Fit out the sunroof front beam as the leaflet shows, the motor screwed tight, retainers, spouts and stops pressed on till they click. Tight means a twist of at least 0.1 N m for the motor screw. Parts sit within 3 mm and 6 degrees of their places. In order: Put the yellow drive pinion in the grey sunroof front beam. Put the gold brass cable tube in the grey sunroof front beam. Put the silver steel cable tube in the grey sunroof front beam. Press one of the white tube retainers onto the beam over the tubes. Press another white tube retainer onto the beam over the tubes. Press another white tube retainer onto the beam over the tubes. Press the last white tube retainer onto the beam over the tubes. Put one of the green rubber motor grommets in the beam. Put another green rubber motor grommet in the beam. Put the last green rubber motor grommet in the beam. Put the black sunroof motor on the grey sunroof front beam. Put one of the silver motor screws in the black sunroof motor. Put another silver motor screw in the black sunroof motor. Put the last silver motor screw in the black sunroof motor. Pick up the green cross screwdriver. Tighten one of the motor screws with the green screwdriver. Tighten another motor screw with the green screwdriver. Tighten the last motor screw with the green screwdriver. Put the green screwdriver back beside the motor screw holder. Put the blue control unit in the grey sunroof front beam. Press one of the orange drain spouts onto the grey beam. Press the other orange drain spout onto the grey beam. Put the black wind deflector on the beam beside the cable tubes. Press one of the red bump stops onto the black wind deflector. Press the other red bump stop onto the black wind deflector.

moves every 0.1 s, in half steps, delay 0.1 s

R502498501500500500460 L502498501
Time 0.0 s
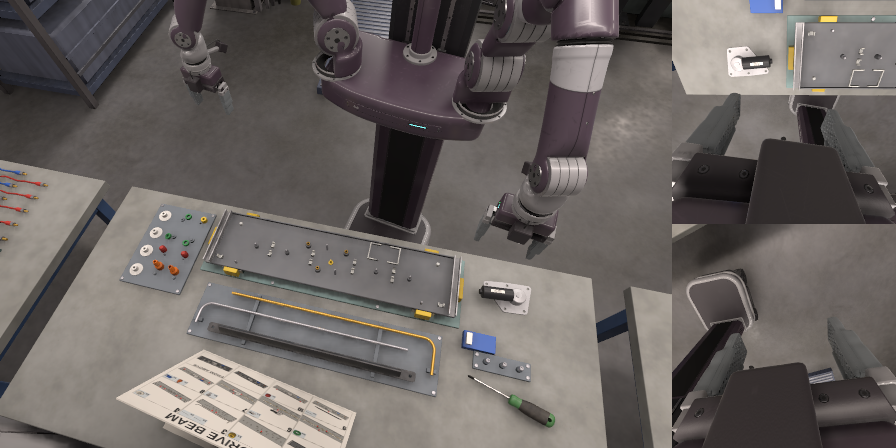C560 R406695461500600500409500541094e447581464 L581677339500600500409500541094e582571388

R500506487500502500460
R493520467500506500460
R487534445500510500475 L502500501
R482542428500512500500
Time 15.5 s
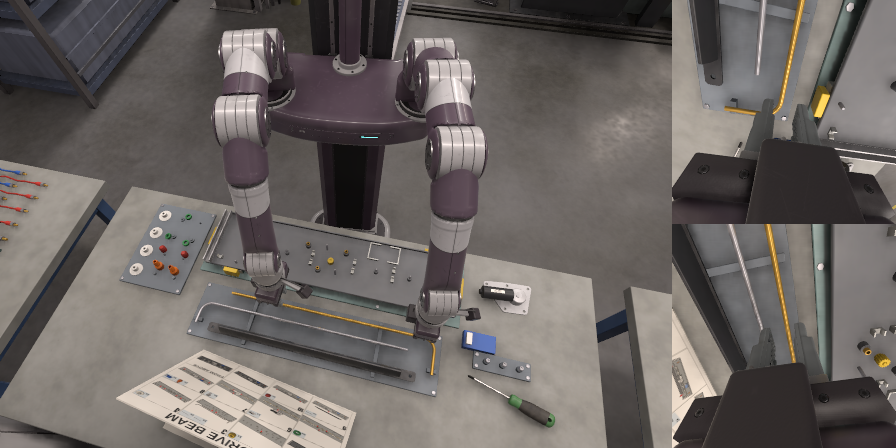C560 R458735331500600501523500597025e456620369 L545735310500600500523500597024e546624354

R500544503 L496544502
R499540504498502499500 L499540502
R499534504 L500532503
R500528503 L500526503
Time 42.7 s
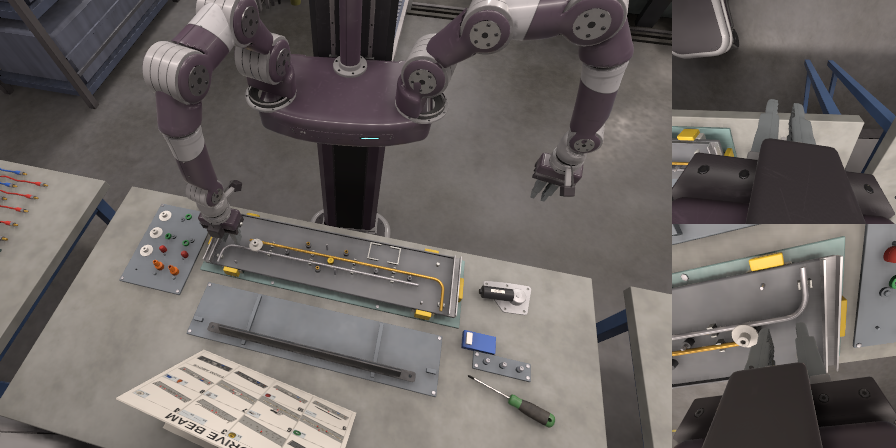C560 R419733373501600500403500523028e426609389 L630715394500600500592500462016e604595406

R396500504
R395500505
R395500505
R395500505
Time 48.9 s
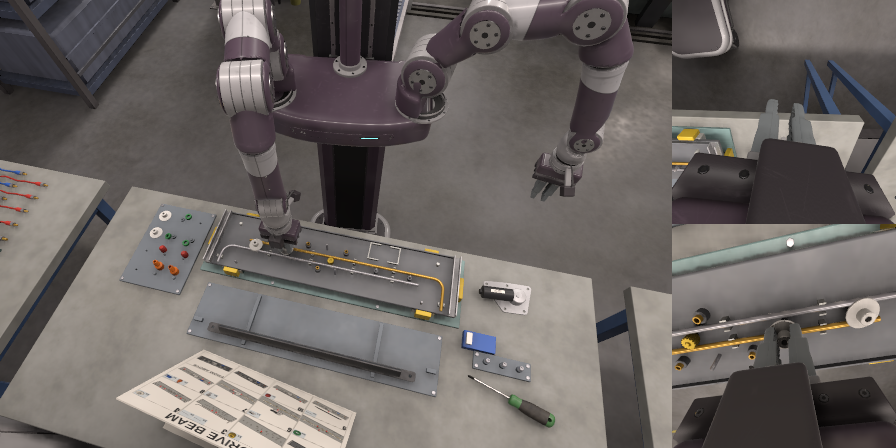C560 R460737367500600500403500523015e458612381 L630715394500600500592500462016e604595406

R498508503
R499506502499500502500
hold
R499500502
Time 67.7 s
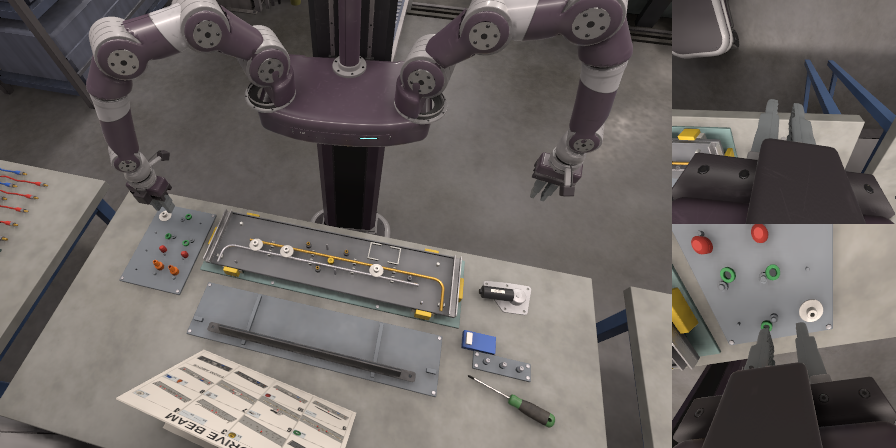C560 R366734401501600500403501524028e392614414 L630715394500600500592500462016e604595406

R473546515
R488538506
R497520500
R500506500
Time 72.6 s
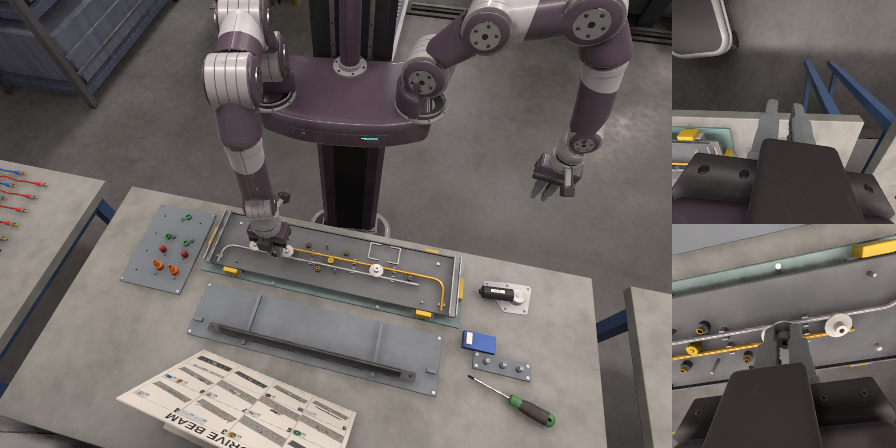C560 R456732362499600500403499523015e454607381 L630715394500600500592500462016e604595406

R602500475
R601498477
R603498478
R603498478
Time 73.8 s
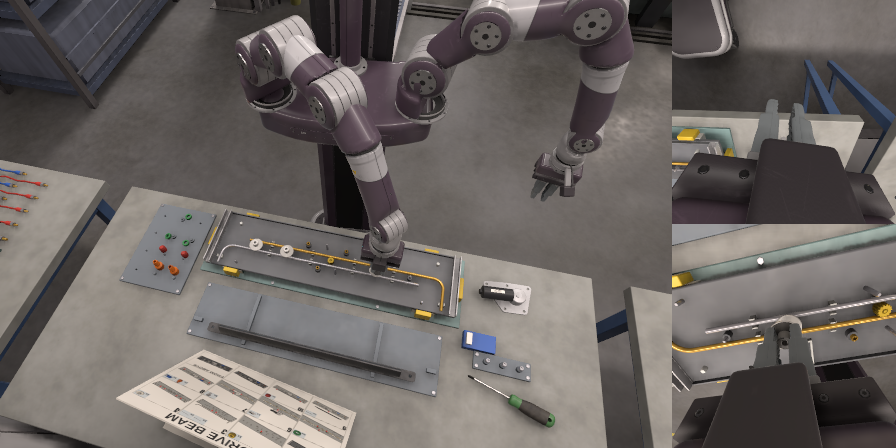C560 R525732349499600500403499524015e496620384 L630715394500600500592500462016e604595406

R590502491
R573508493
R545516497
R518522499
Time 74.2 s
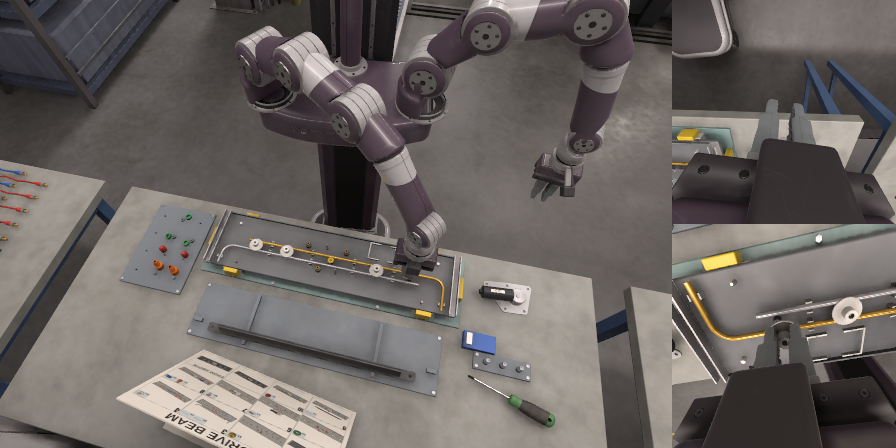C560 R543733347499600500403499523015e506631386 L630715394500600500592500462016e604595406

R504514501
hold
hold
hold
hold
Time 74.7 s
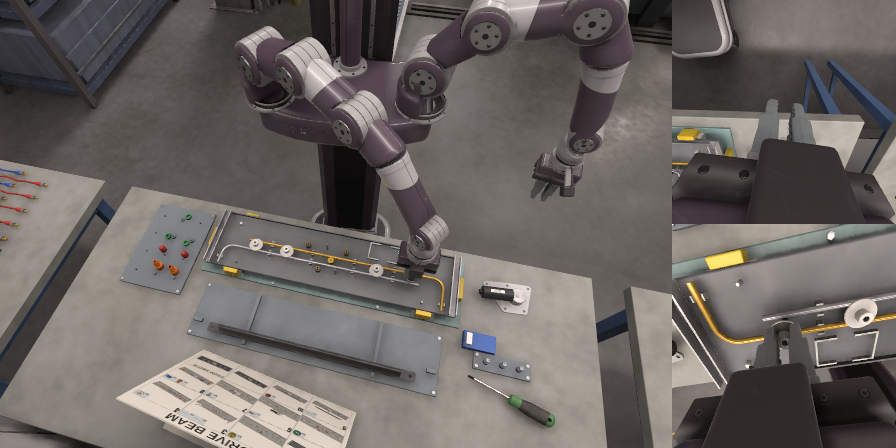C560 R545736347500600500403500524015e507635386 L630715394500600500592500462016e604595406

hold
R498498503
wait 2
R498502503
R498506503
R498508503
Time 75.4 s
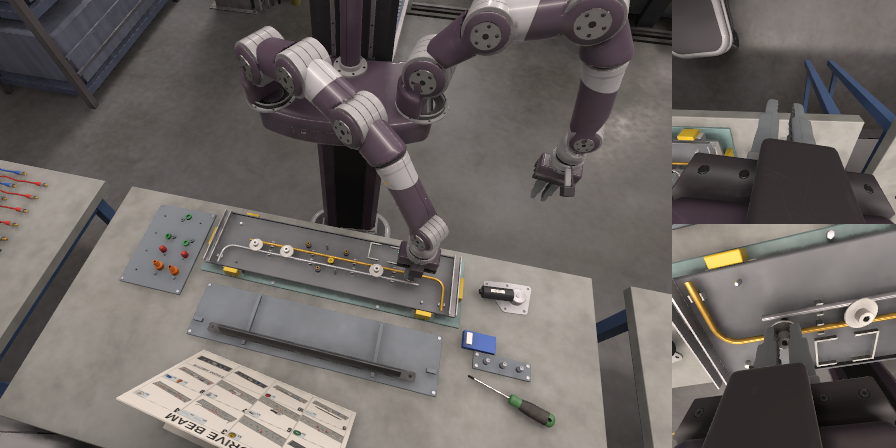C560 R545737347500600500403500524015e507635386 L630715394500600500592500462016e604595406

R498508503
R499506502
R499504502
R499502502
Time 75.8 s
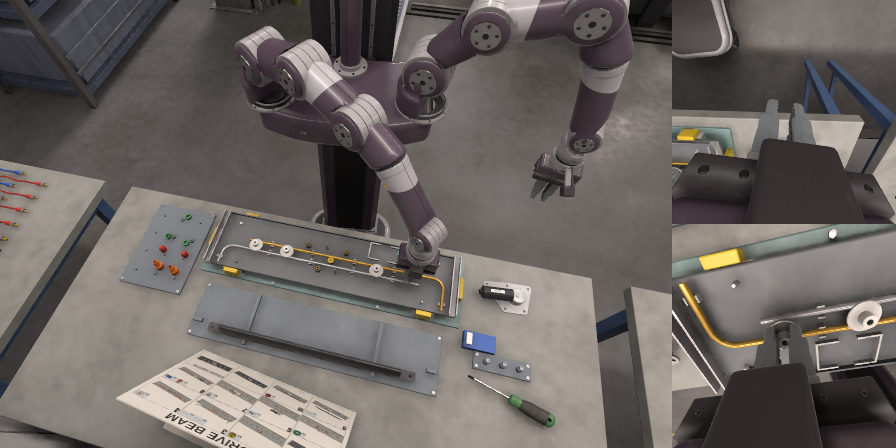C560 R544739347500600500403500524015e507637386 L630715394500600500592500462016e604595406

hold
hold
R498506503
R498512503
R500514503
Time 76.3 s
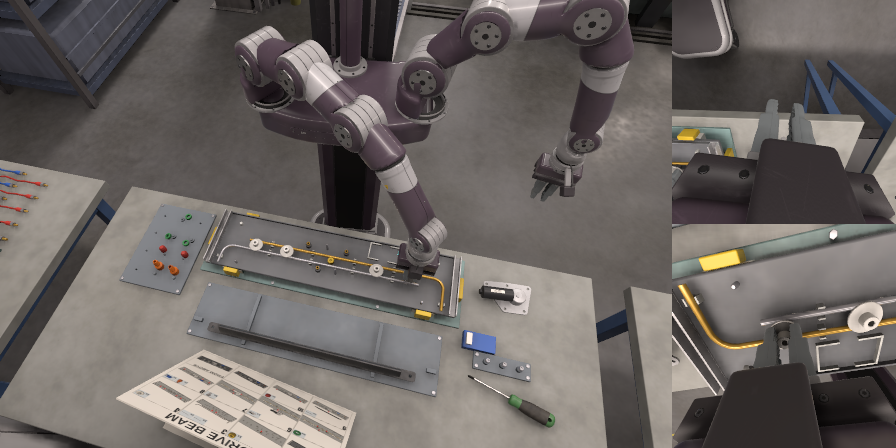C560 R544739347500600500403500524015e507638386 L630715394500600500592500462016e604595406

R500512503
R498514503
R498518503
R498512503
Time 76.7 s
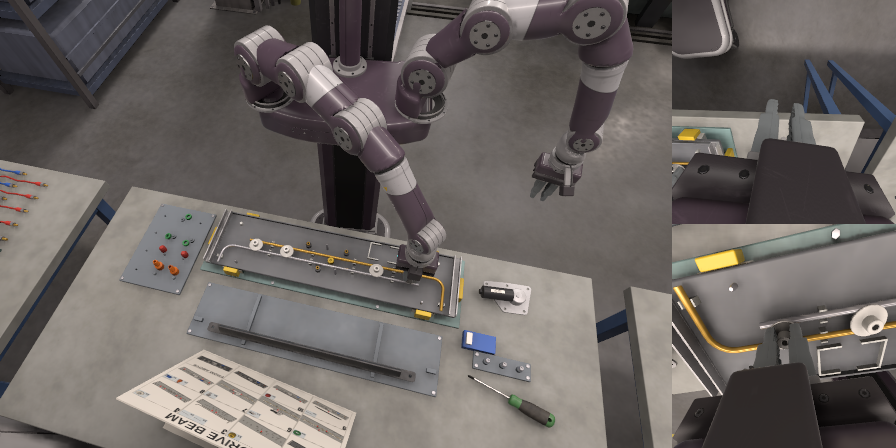C560 R544741347500600500403500524015e507640386 L630715394500600499592500462016e604595406

R499504504
R499500504
R499494504
hold
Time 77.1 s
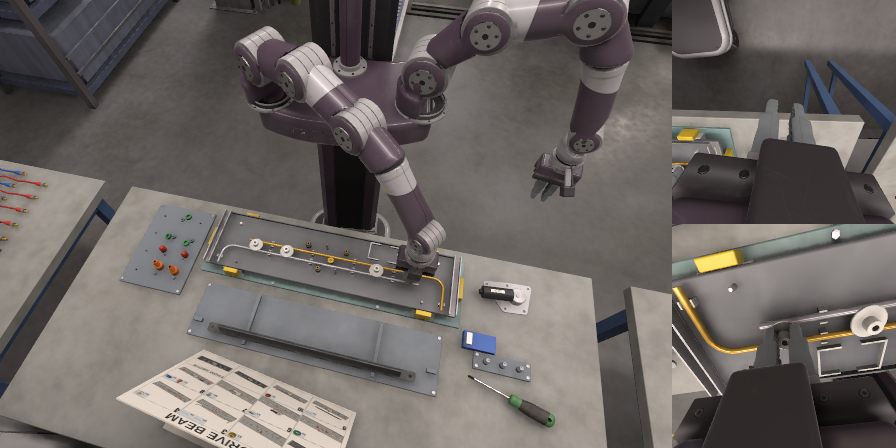C560 R544741347500600500403500524015e507640386 L630715394500600500592500462016e604595406

hold
R500494503500498500510
R500494503500498500508
R496492505
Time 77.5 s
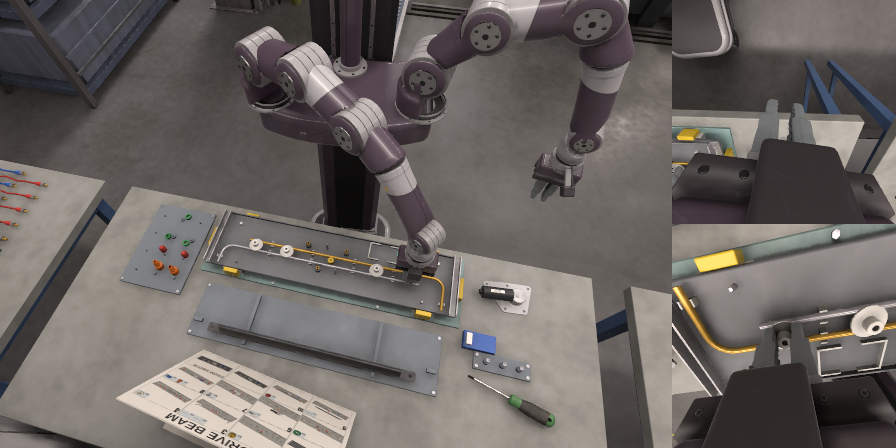C560 R545741347500600500403500523025e507639386 L630715394500600500592500462016e604595406

R486472505500502500500
R471454505500506500500
R439462511502512501500
R410482519502516501500
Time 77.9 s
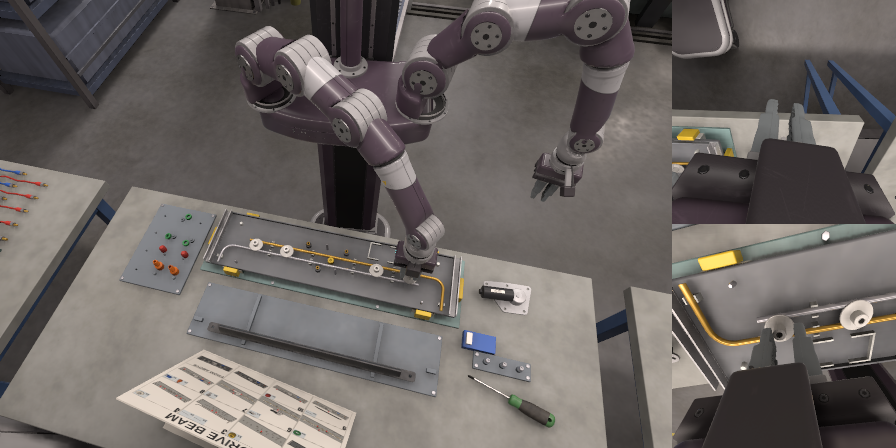C560 R542736348500600500403500525023e506632386 L630715394500600500592500462016e604595406

R397492522500518500500
R395496522500520500503
R392498523502520501500
R395498522502520501500
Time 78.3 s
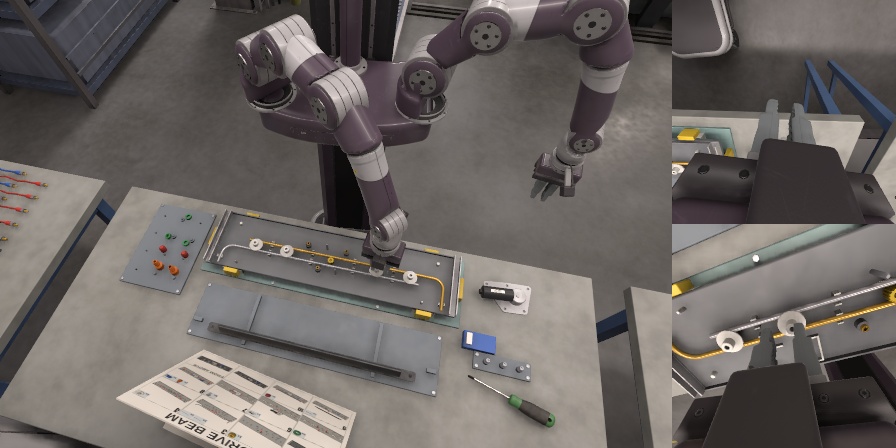C560 R521733351501600500407501538026e496620384 L630715394500600500592500462016e604595406

R395498522500520503500
R395500522500520503500
R395500525502520501500
R393498524502520501500
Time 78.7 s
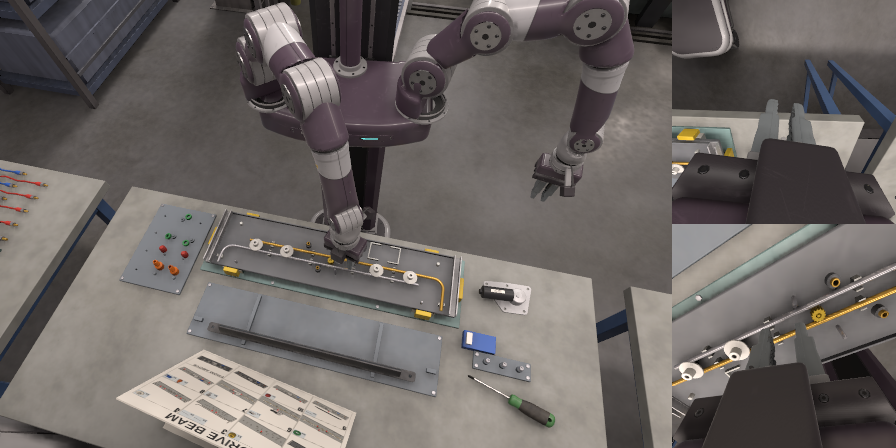C560 R498733355500600500414500551026e483613382 L630715394500600500592500462016e604595406

R395498522499520502500
R395500525499520502500
R395500525502520501500
R395498525502520501500
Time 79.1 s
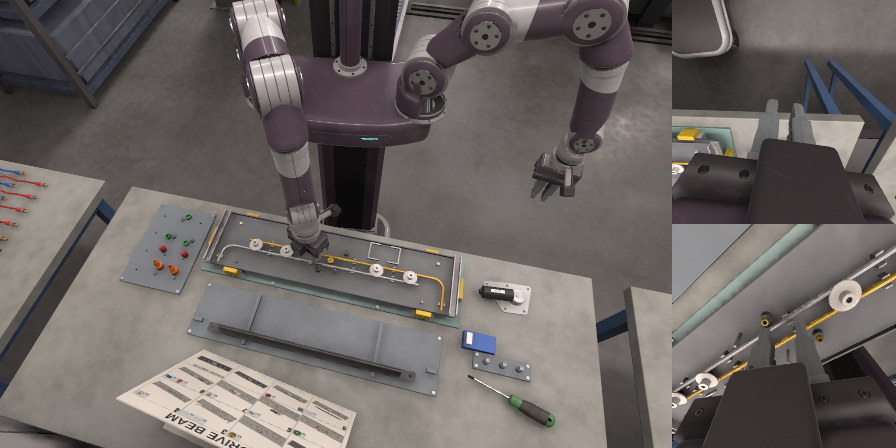C560 R475733360501600500423501564026e469610381 L630715394500600500592500462016e604595406

R396498524500520503500
R396500526500518503500
R396500526500520500500
R395498525500520500500
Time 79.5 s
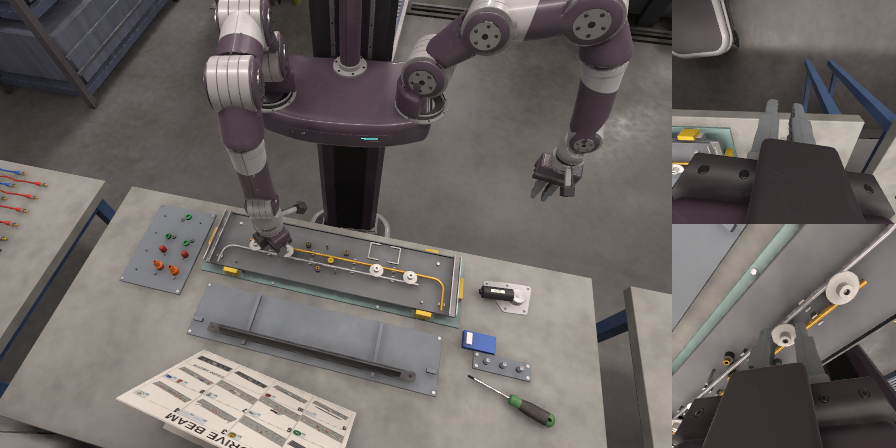C560 R452733365500600500433500574026e452608381 L630715394500600500592500462016e604595406

R394498527500520503500
R395500528500520503500
R396500526500520500500
R395498525500520500500
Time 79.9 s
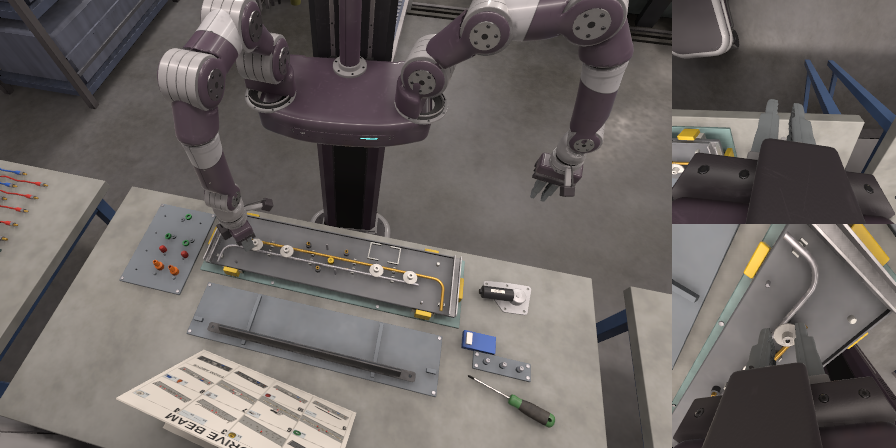C560 R430733370500600500445500584026e434608384 L630715394500600500592500462016e604595406

R395500528500520503500
R394500530500520503500
R395498528502520501500
R397500529502520501500
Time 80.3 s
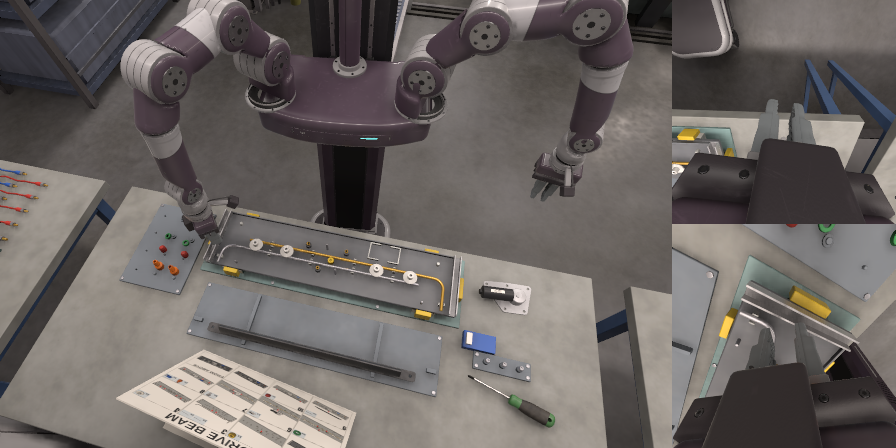C560 R407733375501600500459501591026e417609391 L630715394500600500592500462016e604595406

R395500528500520503500
R394500530500520503500
R397502529500520503500
R402510529502518501500
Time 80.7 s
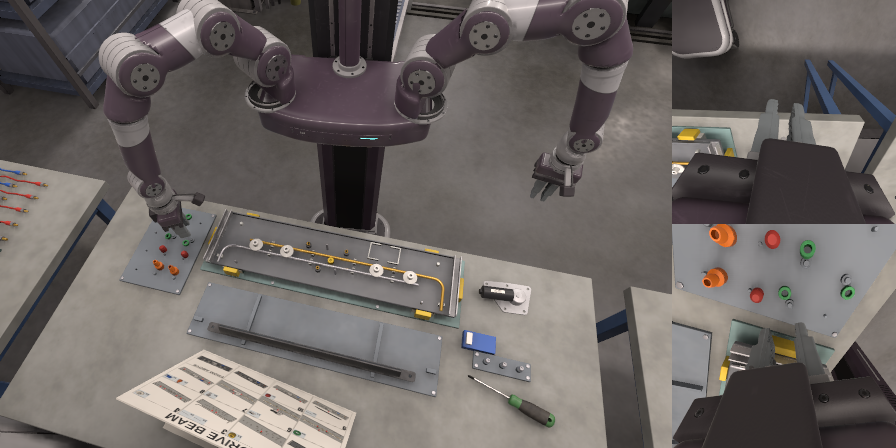C560 R384733381501600500473500596026e404612399 L630715394500600500592500462016e604595406

R425528523502514501500
R451544515500508503500
R475544506500504503500
R490534503
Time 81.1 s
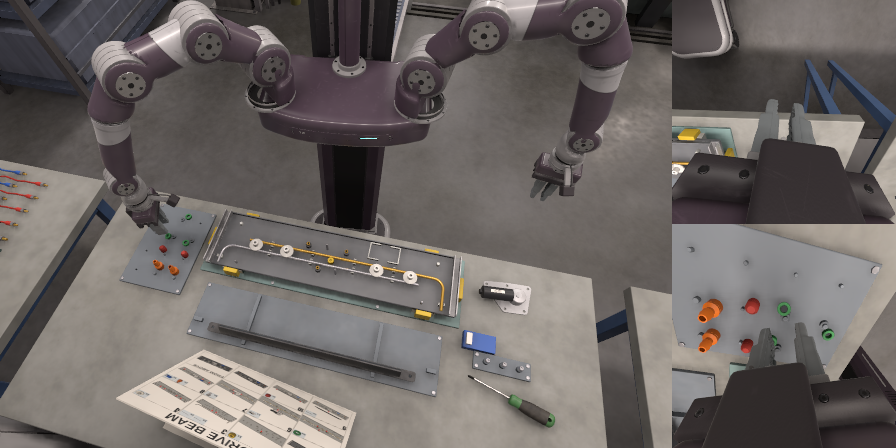C560 R368739385501600500483500599026e394621404 L630715394500600500592500462016e604595406

R499518502
R500504503
hold
R499498502
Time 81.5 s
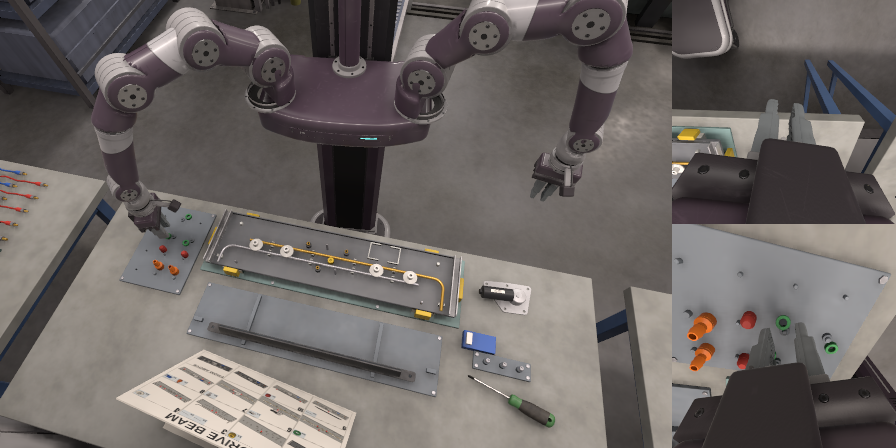C560 R367744386500600501484500599026e393625403 L630715394500600500592500462016e604595406

R499500502
R497510500500498500500
R497522500498496499500
R500526500498496499500
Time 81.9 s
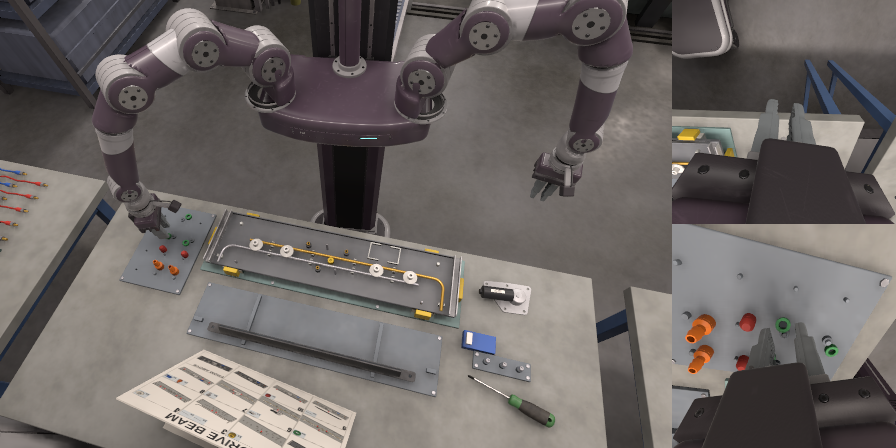C560 R366746386500600500483500599026e393626403 L630715394500600500592500462016e604595406

R500524500
R500520500
R500516503
R499508502
